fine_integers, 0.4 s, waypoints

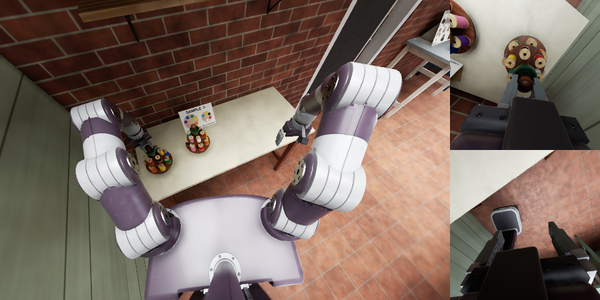R 385 -340 1132, 0 0 -100, 0 -100 0, 94. L 496 371 1008, 0 0 -100, -62 78 0, 30. Base. Camera 9 -7 1741, 51 -5 -86, -10 -100 0
38530,-34016,113161,-31412,-1,26,9400,49567,37054,100834,-10315,29626,-21,3010,0,0,0

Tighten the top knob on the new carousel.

38585,-33931,113164,-31417,-1,13,9400,49621,37206,100795,-10117,29686,70,4510,5,-24,2
